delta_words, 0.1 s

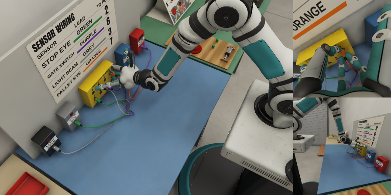R -150 850 727, -73 44 52, 46 88 -11, 18, tips 0 -18 147, 113 -37 129, 11 12 146, -11 12 146, -111 -36 131. Base. Camera 958, -1 82 58, 100 1 0

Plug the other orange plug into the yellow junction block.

R left 1 up 3 tipaway 3 ccw 1 tipleft 5 open 6t500498500i500499500m466495476r535494475l498499498 B500500500
